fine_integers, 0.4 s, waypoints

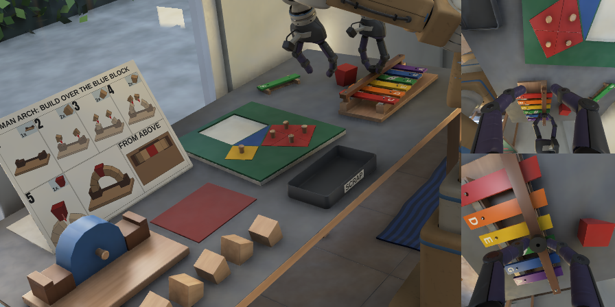R 399 -82 82, 0 -1 -100, 91 -40 0, 24, tips 0 -21 146, 0 20 147. L 400 210 183, -2 -29 -96, 100 -8 0, 41, tips 0 29 146, 0 -29 146. Base. Camera -377 1477 749, 58 -67 -46, -79 -60 -13
39910,-8229,8188,26278,17105,-90,2428,0,-2076,14597,0,2012,14654,40003,21039,18252,21469,19871,-3171,4119,0,2923,14603,0,-2856,14627,0,0,0

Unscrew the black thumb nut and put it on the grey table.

39948,-8200,8306,30651,6833,-37,4145,0,-2988,14608,0,2889,14661,39992,21072,18225,21472,19874,-3171,4167,0,2937,14546,0,-2893,14634,16,2,3
